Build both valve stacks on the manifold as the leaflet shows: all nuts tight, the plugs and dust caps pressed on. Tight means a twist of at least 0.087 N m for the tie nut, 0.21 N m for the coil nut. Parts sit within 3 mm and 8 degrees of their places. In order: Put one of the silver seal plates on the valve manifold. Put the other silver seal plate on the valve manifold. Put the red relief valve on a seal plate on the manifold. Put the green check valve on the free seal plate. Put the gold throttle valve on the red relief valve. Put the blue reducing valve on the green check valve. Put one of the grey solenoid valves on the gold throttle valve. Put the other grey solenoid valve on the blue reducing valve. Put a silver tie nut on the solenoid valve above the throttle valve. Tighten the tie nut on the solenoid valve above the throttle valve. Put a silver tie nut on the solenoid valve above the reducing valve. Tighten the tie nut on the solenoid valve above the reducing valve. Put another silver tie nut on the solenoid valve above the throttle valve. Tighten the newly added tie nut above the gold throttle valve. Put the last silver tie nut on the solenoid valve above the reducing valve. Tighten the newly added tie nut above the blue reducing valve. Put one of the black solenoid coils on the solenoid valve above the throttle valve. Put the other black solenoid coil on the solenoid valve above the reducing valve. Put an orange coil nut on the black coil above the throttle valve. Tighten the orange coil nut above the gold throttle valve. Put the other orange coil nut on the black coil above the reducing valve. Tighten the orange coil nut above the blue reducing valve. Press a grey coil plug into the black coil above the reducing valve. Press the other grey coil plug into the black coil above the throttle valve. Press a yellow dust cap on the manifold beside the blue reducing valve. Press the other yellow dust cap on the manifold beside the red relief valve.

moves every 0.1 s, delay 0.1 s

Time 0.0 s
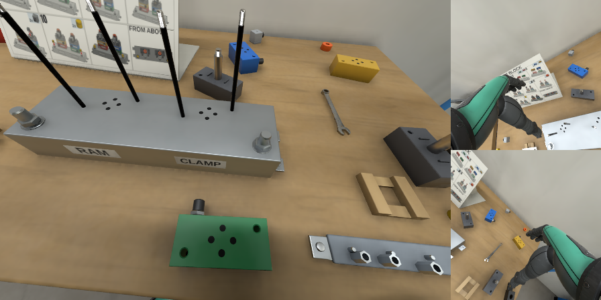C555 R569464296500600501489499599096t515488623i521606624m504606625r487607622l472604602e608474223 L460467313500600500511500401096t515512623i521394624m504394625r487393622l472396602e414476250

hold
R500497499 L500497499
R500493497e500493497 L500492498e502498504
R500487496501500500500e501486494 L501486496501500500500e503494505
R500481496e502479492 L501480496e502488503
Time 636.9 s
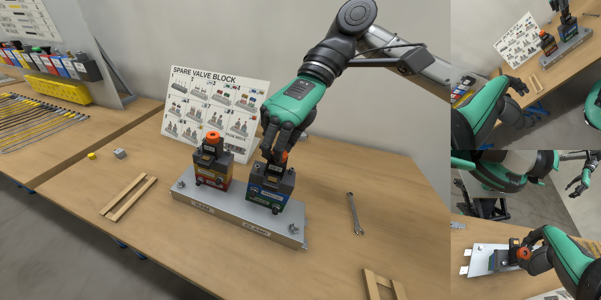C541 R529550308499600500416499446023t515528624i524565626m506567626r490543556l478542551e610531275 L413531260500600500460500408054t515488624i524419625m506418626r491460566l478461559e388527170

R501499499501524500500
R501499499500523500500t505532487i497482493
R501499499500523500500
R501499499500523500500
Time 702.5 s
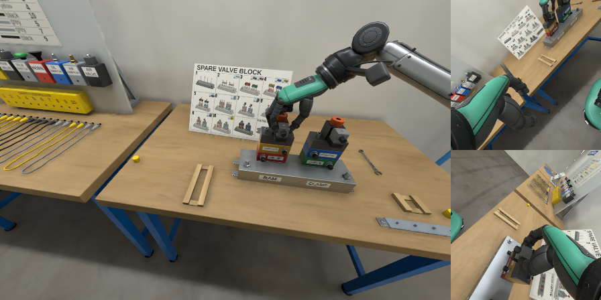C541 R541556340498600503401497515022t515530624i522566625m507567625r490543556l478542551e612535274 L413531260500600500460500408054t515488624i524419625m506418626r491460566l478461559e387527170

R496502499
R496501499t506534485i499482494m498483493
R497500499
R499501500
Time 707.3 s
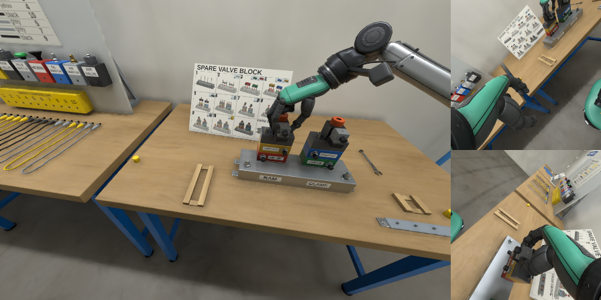C541 R542555340498600503401497515022t513530623i524566625m507567625r490543556l478542551e612535273 L413531260500600500460500408054t515488624i524419625m506418626r491460566l478461559e388527170

R501504499
R501504500
R501504500t506532486
R501503498
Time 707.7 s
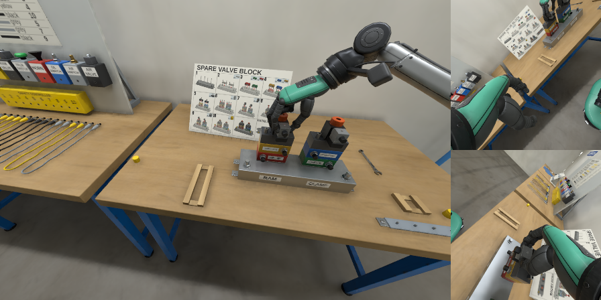C541 R542556340498600504401497515022t513530623i524566625m507567625r490543556l478542551e612536273 L413531260500600500460500408054t515488624i524419625m506418626r491460566l478461559e387527170

R501503496
hold
R500501496
R500502498
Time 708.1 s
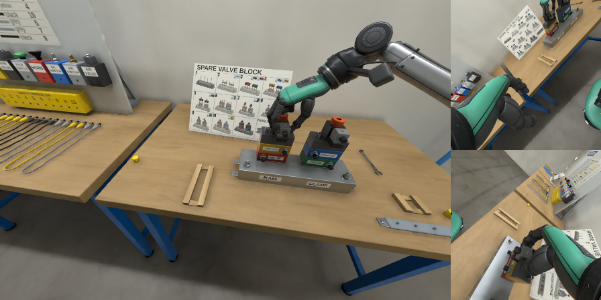C541 R542555339498600504401497515022t513530623i524566625m507567625r490543556l478542551e612536273 L413531260500600500460500408054t515488624i524419625m506418626r491460566l478461559e387527170

R500503499t508532486
hold
R500504499
hold
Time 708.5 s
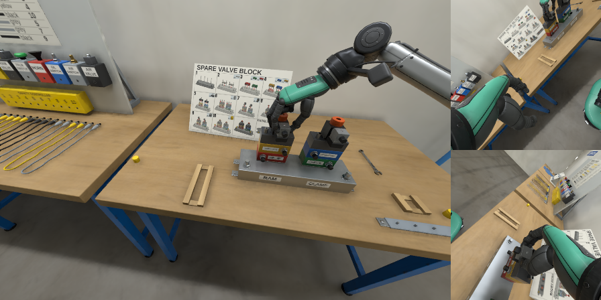C541 R541556340498600504401497515022t514530623i524566625m507567625r490543556l478542551e612536273 L413531260500600500460500408054t515488624i524419625m506418626r491460566l478461559e387527170

hold
R500500499
R500501498
R500500498
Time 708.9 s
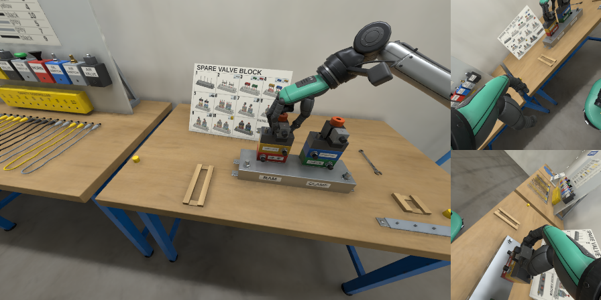C541 R541555340498600504401497515022t514530624i524566625m507567625r490543556l478542551e612536273 L413531260500600500460500408054t515488624i524419625m506418626r491460566l478461559e387527170

R500499498
hold
hold
R500494498
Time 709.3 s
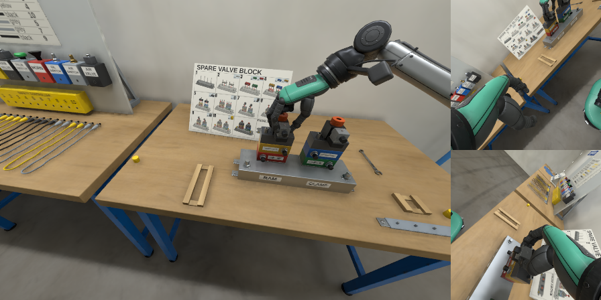C541 R541555339498600503401497515022t515530624i524566625m507567625r490543556l478542551e612536273 L413531260500600500460500408054t515488624i524419625m506418626r491460566l478461559e387527170

R500488498
R500485498
R500486500
R500487501i497483494m498484492
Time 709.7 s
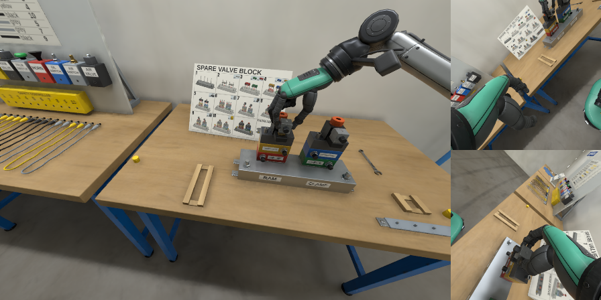C541 R541550339498600503401497515022t518529624i524566625m507566625r490543556l478542551e611534274 L413531260500600500460500408054t515488624i524419625m506418626r491460566l478461559e387527170

R500488500
hold
R500497500
Rt502534485i499481494m500485493
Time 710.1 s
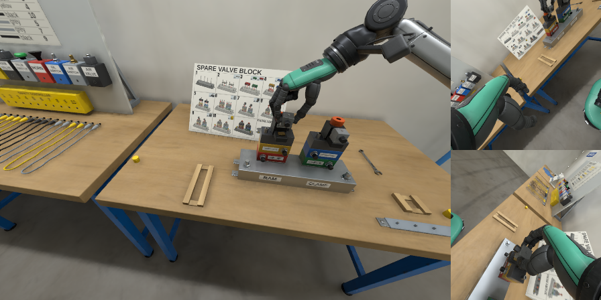C541 R541547339498600503401497515022t518529624i522567625m505565624r490543556l478542551e610533275 L413531260500600500460500408054t515488624i524419625m506418626r491460566l478461559e387527170

hold
hold
R500501500500499500500
R500503500499498500500t501534485
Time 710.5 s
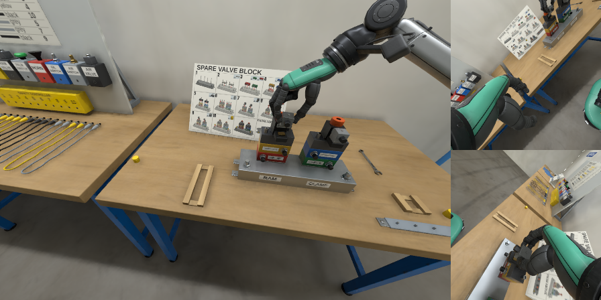C541 R541547339498600503401497514022t518529624i523567625m506565624r490543556l478542551e610533275 L413531260500600500460500408054t515488624i524419625m506418626r491460566l478461559e387527170

R499505501499497500500
R499505501499496499500
R499505501499496499500
R499505501499497500500t500534485
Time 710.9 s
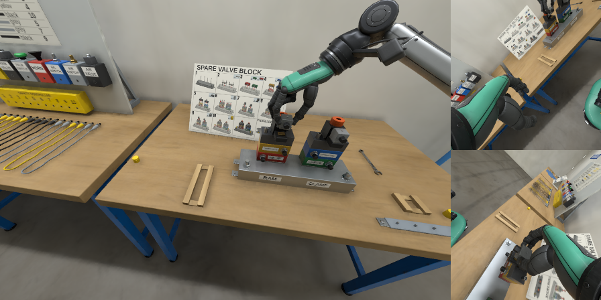C541 R541549340499600502400498509022t518529624i523567625m506565624r490543556l478542551e609534276 L413531260500600500460500408054t515488624i524419625m506418626r491460566l478461559e387527170

R500505501499497500500
R500504501499497499500
R499504501499497499500
R499505501499497500500
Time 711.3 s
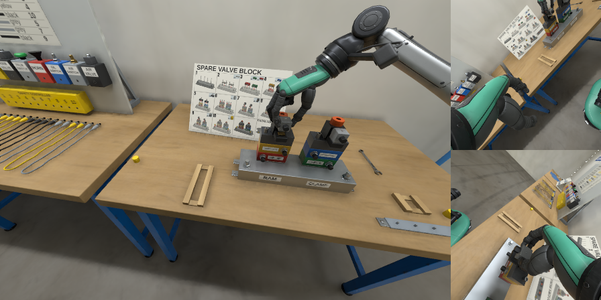C541 R541551340499600500400499505022t515530624i523566625m506566624r490543556l478542551e608535278 L413531260500600500460500408054t515488624i524419625m506418626r491460566l478461559e387527170

R499505500499498500500
R500505500
R500504500
R500504500
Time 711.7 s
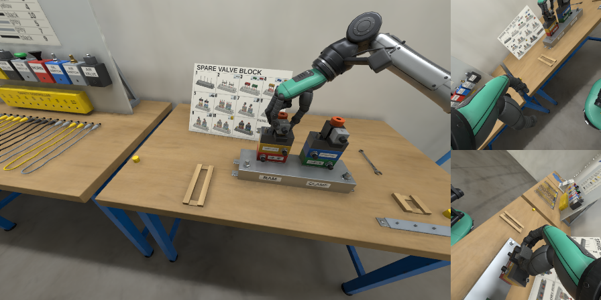C541 R541554340499600499400499504022t515530624i523566625m506566624r490543556l478542551e607535278 L413531260500600500460500408054t515488624i524419625m506418626r491460566l478461559e387527170

R500503499
R500504499
R501503500
R501504500
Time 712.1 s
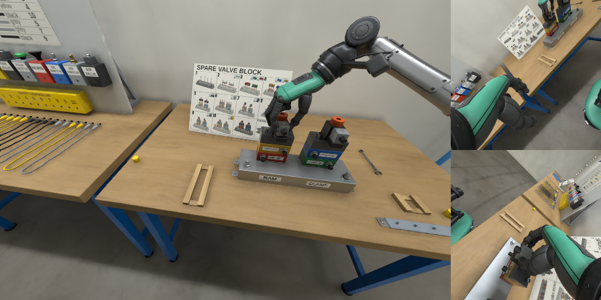C541 R541555340499600499400499504022t515530624i523566625m506566624r490543556l478542551e608536278 L413531260500600500460500408054t515488624i524419625m506418626r491460566l478461559e387527170

R500506500
R500507500
R501508500
R501509501
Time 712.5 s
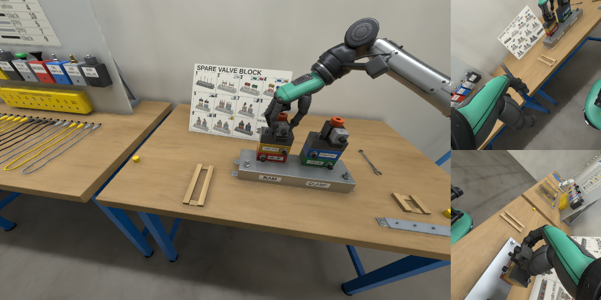C541 R541555340499600500400499504022t514530623i523566625m506567624r490543556l478542551e608536278 L413532260500600500460500408054t515488624i524419625m506418626r491460566l478461559e387527170

R501510501
R501512501
R501513501
R501501502500500500500t505533485i498482494
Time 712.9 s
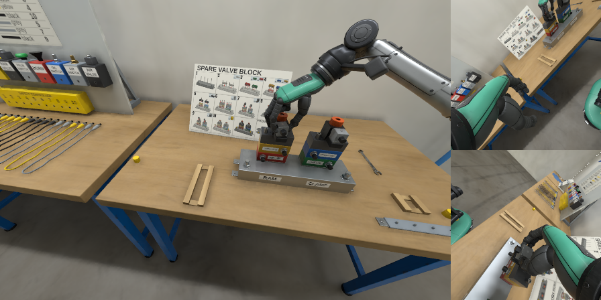C541 R541555341499600500400499504021t514531623i524567625m506568625r490543556l478542551e608536278 L413532260500600500460500408054t515488624i524419625m506418626r491460566l478461559e388528170

R501500502
hold
hold
hold
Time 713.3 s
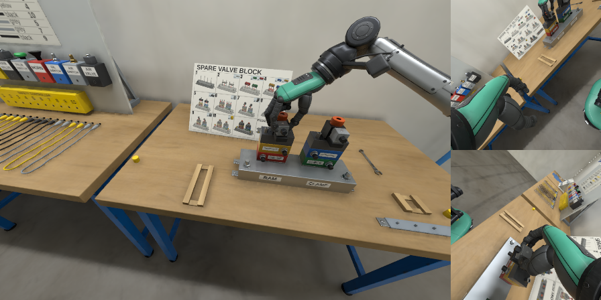C541 R541555340499600500400499504022t515531623i524567625m506568625r490543556l478542551e608536278 L413531260500600500460500408054t515488624i524419625m506418626r491460566l478461559e387527170

hold
R501501500499500500500
hold
R500500500
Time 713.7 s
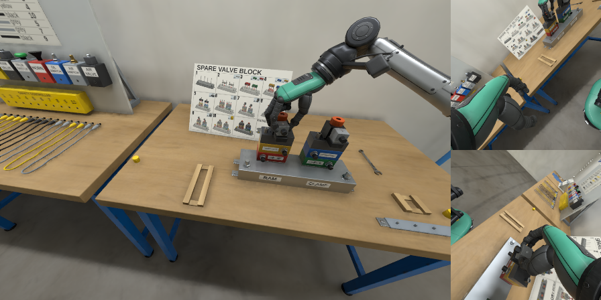C541 R541555340499600499400499504022t515531623i524567625m506568625r490543556l478542551e608536278 L413531260500600500460500408054t515488624i524419625m506418626r491460566l478461559e387527170

R500500500
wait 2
R500501500
R500502500
R500503500
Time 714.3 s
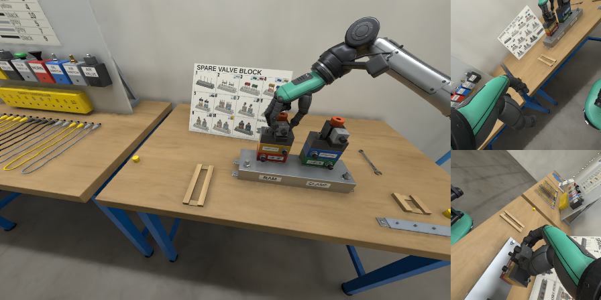C541 R541555340499600499400499504022t514531623i524567625m506568625r490543556l478542551e608536278 L413531260500600500460500408054t515488624i524419625m506418626r491460566l478461559e387527170

hold
R501503500
hold
R500502500
hold
R501502500
R500501500
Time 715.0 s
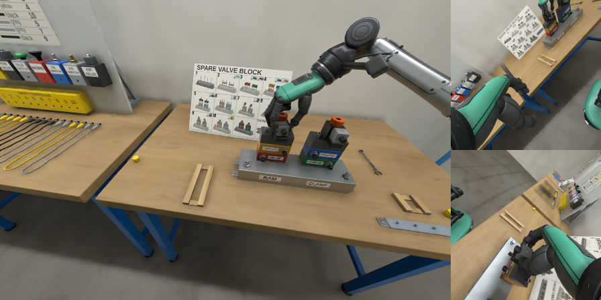C541 R541555340499600499400499504022t514531623i524567625m506568625r490543556l478542551e608536278 L413531260500600500460500408054t515488624i524419625m506418626r491460566l478461559e387527170

R499500500t503533485
hold
R500499501
R501500502 L500500500
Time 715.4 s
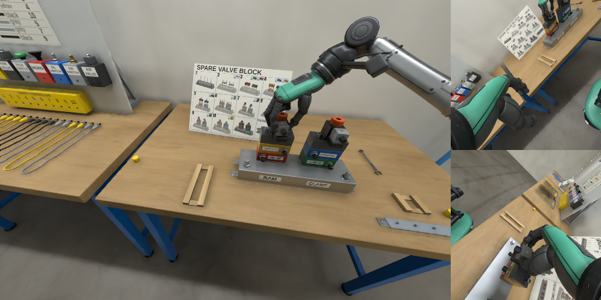C541 R540555340499600499400499504022t514531623i524567625m506568625r490543556l478542551e607536278 L413531260500600500460500408054t515488624i524419625m506418626r491460566l478461559e387527170

R500501501
R500503500
hold
R500503500
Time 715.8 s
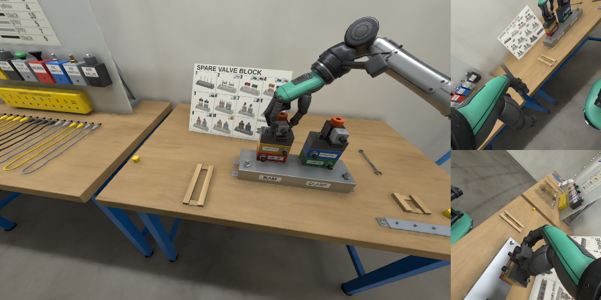C541 R541555341499600499400499504022t513531623i524567625m506568625r490543556l478542551e607536278 L413531260500600500460500408054t515488624i524419625m506418626r491460566l478461559e387527170

hold
R501502500
R502502499
R502501499
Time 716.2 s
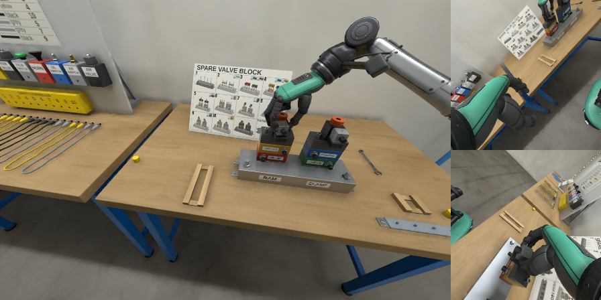C541 R541555340499600499400499504022t513531623i524567625m506568625r490543556l478542551e608536278 L413532260500600500460500408054t515488624i524419625m506418626r491460566l478461559e387527170

R502500499
R502501498
R501500498
R499499499
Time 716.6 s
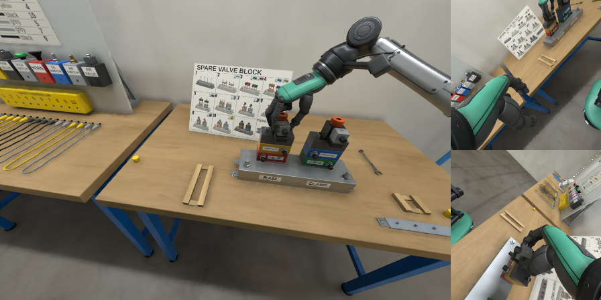C541 R541555340499600499400499504022t513531623i524567625m506568625r490543556l478542551e608536277 L413531260500600500460500408054t515488624i524419625m506418626r491460566l478461559e387527170

R499500500
R500502500t506533485
R500503500
R500504500
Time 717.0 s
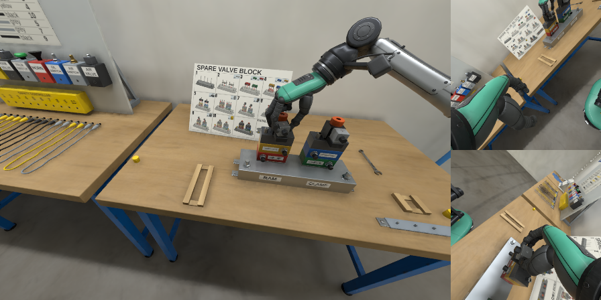C541 R541555340499600500400499504022t514531623i524567625m506568625r490543556l478542551e608537278 L413531260500600500460500408054t515488624i524419625m506418626r491460566l478461559e387527170

R500505500
hold
R501505500
hold
R500506500
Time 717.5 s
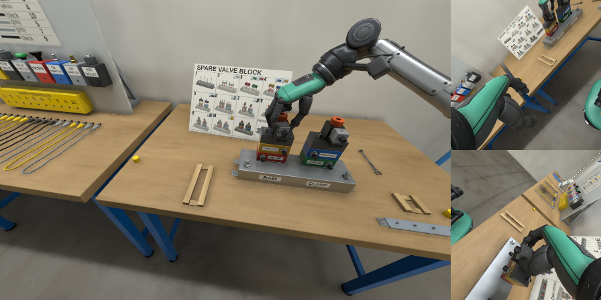C541 R541555340499600500400499504022t514531623i524567625m506568625r490543556l478542551e608537278 L413532260500600500460500408054t515488624i524419625m506418626r491460566l478461559e388527170

R500507500
R501509500500500499500
R500510500
R500510501500500498500
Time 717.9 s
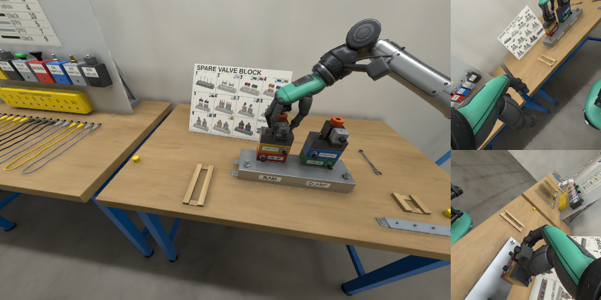C541 R541555340499600501400499504022t514530623i524567625m506567624r490543556l478542551e609537278 L413532260500600500460500408054t515488624i524419625m506418626r491460566l478461559e388527170

R500511501500500498500
R501511501500500498500
R501511501
hold
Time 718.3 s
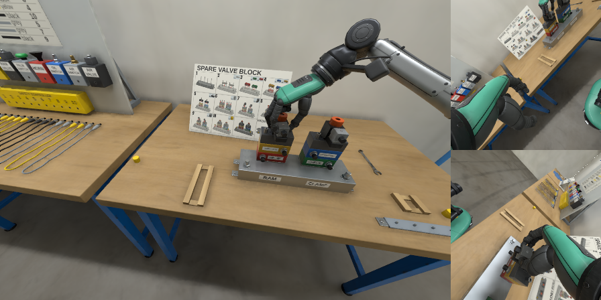C541 R541555340501600503400501504022t514530623i524567625m506567624r490543556l478542551e609537278 L413532260500600500460500408054t515488624i524419625m506418626r491460566l478461559e388527170

R501510501499500499500
R501508501
R501506501
R501505501499500499500
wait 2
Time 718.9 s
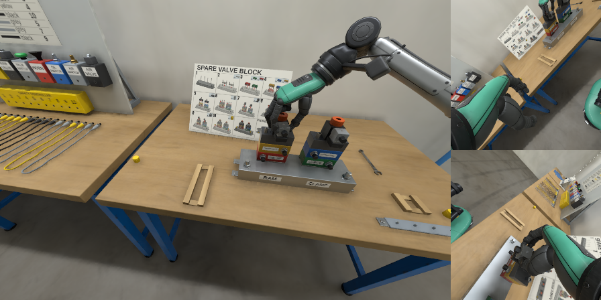C541 R541555340502600502400502505022t514530623i524567625m506567624r490543556l478542551e608536277 L413531260500600500460500408054t515488624i524419625m506418626r491460566l478461559e387527170

R500504500
R500502500
R500501500
hold
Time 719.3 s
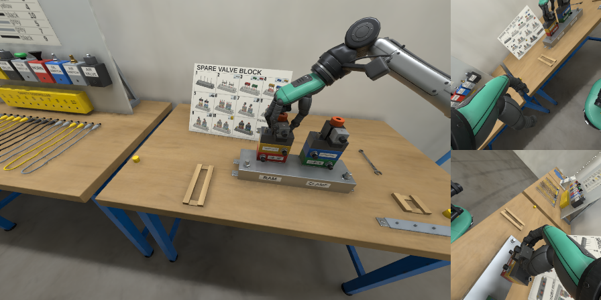C541 R541555340502600502400502505022t515530623i524567625m506567624r490543556l478542551e608536277 L413531260500600500460500408054t515488624i524419625m506418626r491460566l478461559e387527170

R501502500
R501503500
R500504500
hold
R501504500
R501502499
R500503499
hold
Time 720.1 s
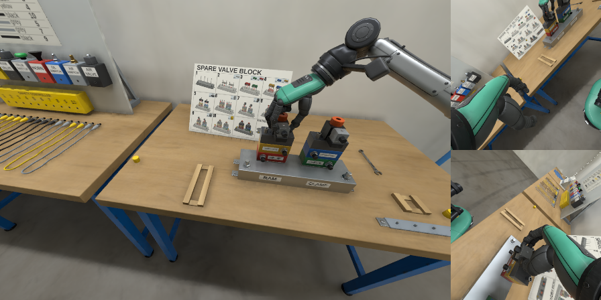C541 R541556340502600502400502505022t515530623i524567625m506567624r490543556l478542551e609537277 L413532260500600500460500408054t515488624i524419625m506418626r491460566l478461559e388527170

R500504500
hold
R500505500
R499504499
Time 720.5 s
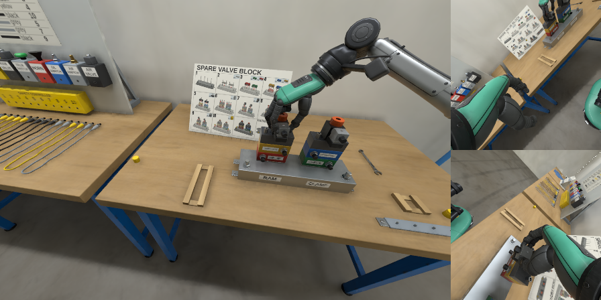C541 R541556340502600502400502505022t515530623i524567625m506567624r490543556l478542551e608537277 L413531260500600500460500408054t515488624i524419625m506418626r491460566l478461559e387527170

R499503500
R500503501
Rt503534485m500483494
R500504500
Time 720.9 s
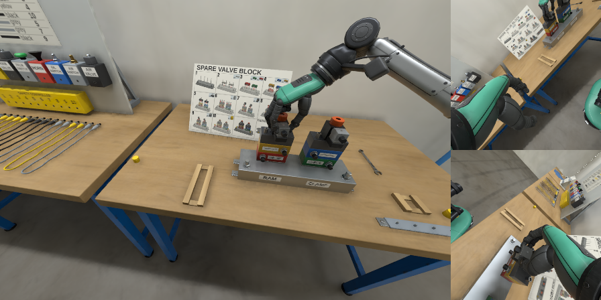C541 R541556340502600502400502505022t515530623i524567625m506567625r490543556l478542551e608537278 L413531260500600500460500408054t515488624i524419625m506418626r491460566l478461559e387527170

hold
hold
R499503501
R499503500
R500503500
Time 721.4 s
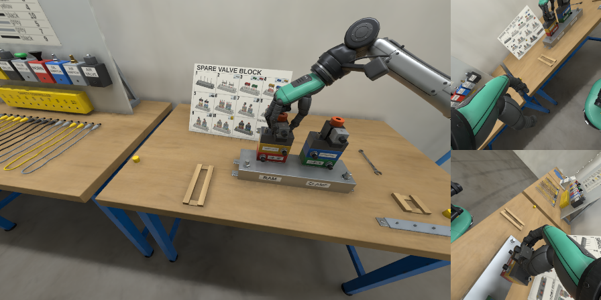C541 R541556340502600502400502505022t515530623i524566625m507567625r490543556l478542551e608537278 L413531260500600500460500408054t515488624i524419625m506418626r491460566l478461559e387527170

hold
R500504500
R500505500
hold
R500503501
hold
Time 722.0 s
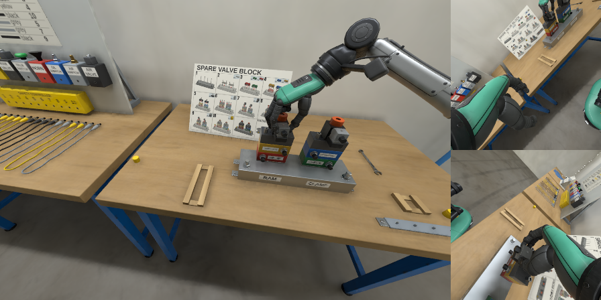C541 R541556340502600502400502505022t515530623i524566625m507567625r490543556l478542551e608537278 L413531260500600500460500408054t515488624i524419625m506418626r491460566l478461559e387527170

hold
R501504500
hold
R500505500
R501504501
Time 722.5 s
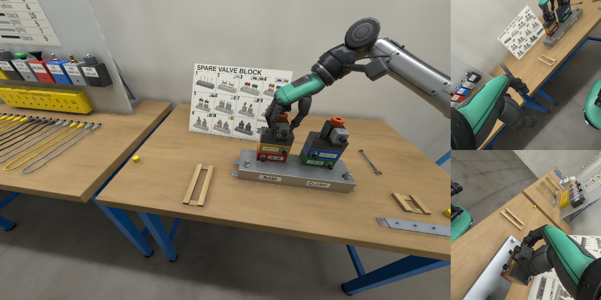C541 R541556340502600502400502505022t515530623i524566625m507567625r490543556l478542551e608537277 L413531260500600500460500408054t515488624i524419625m506418626r491460566l478461559e387527170

R502503500t502533486i498483495m499483493
hold
R501504499
hold
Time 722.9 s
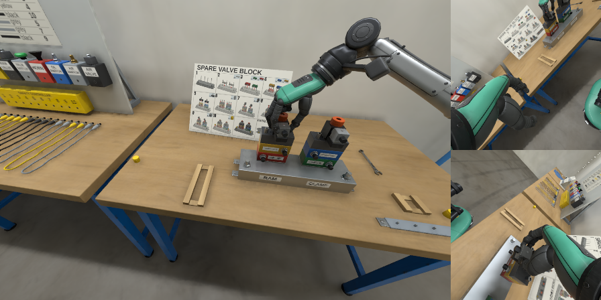C541 R541556340502600502400502505022t515530623i524567625m507567625r490543556l478542551e609537277 L413532260500600500460500408054t515488624i524419625m506418626r491460566l478461559e388527170

R501505500
hold
R502504498
R503503498t502532487i497484495m499484493
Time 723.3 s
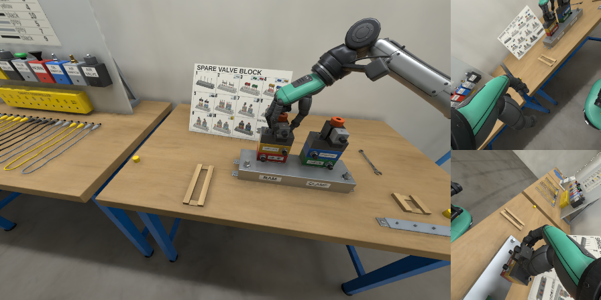C541 R541556340502600502400502505022t515530623i524567625m507567625r490543556l478542551e609537277 L413532260500600500460500408054t515488624i524419625m506418626r491460566l478461559e388527170

R502503498
R501502498
R502501498
R501503499
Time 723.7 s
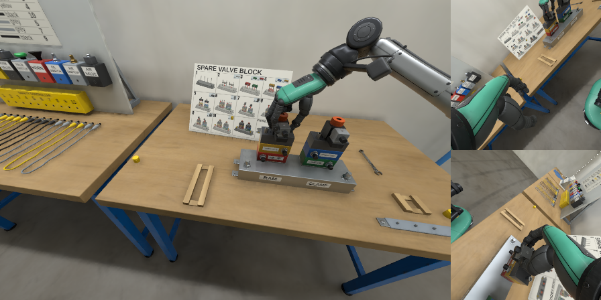C541 R542555339502600502400502505022t514530624i523567625m507567625r490543556l478542551e609537277 L413531260500600500460500408054t515488624i524419625m506418626r491460566l478461559e388527170

hold
R501504500
hold
R501504499
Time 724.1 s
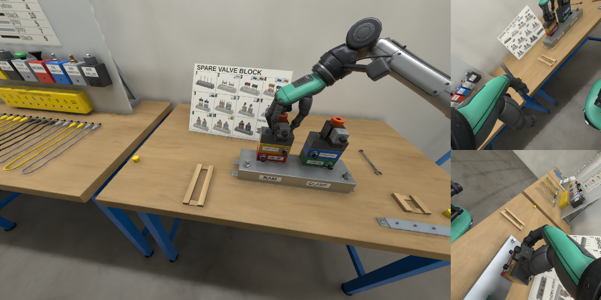C541 R541556340502600502400502505022t514530624i523567625m507567625r490543556l478542551e609537277 L413531260500600500460500408054t515488624i524419625m506418626r491460566l478461559e387527170

R499503497
hold
R500502498
R499501498
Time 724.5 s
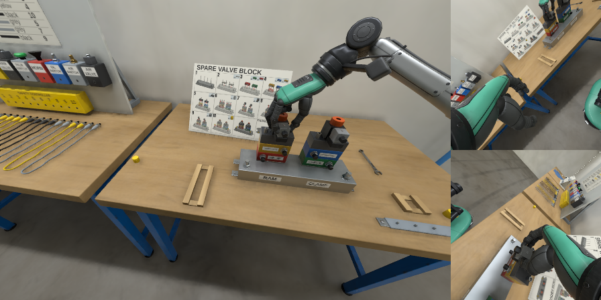C541 R541555339502600502400502505022t514530624i523567625m507567625r490543556l478542551e609537277 L413531260500600500460500408054t515488624i524419625m506418626r491460566l478461559e387527170

R498502499
R499503499
R499504499t503531487i499485495
hold
hold
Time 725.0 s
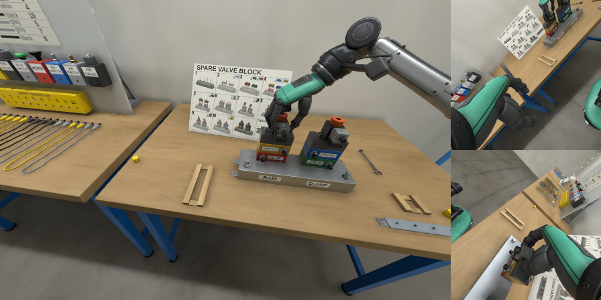C541 R541556340502600502400502505022t514530624i524566625m507567624r490543556l478542551e608537277 L413531260500600500460500408054t515488624i524419625m506418626r491460566l478461559e387527170

R498503499
R498502500
R499503500t503532486
hold
R499504500
R499505500
